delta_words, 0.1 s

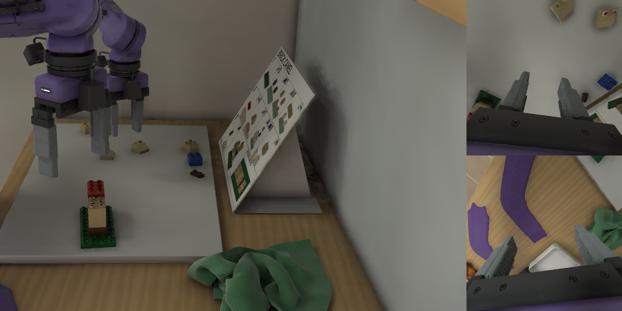R -207 381 941, 0 100 0, 53 0 85, 94. L -216 533 1495, 0 100 -1, 81 0 59, 48. Base. Camera 662, 2 37 93, 100 -5 0

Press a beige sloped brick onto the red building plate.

R away 1 tipaway 0 L right 5 down 5 away 63 ccw 6 B500500500
